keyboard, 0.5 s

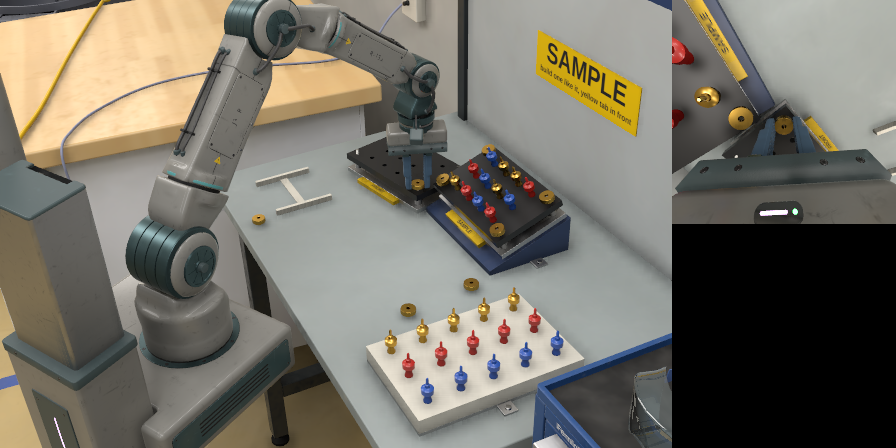R 92 919 1522, 0 100 0, -100 0 -3, 25. Base. Camera 1782, -4 55 83, 100 7 0

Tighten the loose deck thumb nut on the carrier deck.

> q35 z15
